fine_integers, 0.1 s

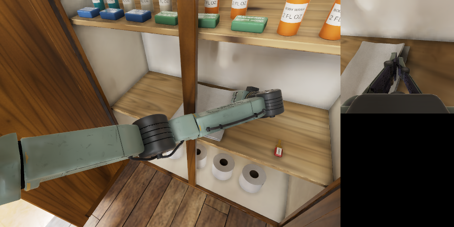R 545 -696 36, 79 -13 -60, -39 -87 -32, 2. Camera 49 -303 563, 69 -13 -71, -28 -95 -10
54486,-69601,3615,-26049,7673,-13519,181

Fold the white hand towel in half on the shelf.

54274,-70559,3632,-26123,8159,-13573,505
